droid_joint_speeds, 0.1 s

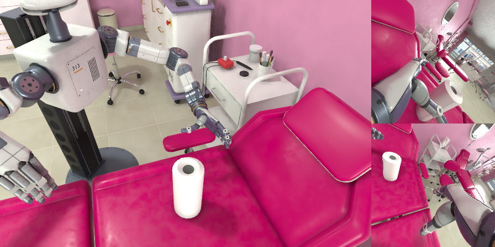R joints 39 93 2 104 94 -93 15, 419 -489 422, 0 0 -100, 100 0 0, 96, tips 15 -12 123, 21 106 124, 4 106 125, -13 107 122, -28 104 102. L joints 67 30 -77 86 -134 10 -73, 667 -62 241, 4 -98 -21, -100 -4 -1, 96, tips 15 36 106, 21 -130 107, 4 -130 108, -13 -131 105, -31 -125 83. Torso joints 558. Base. Camera 851 -636 868, -30 67 -68, 91 41 0

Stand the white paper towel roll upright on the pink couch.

done
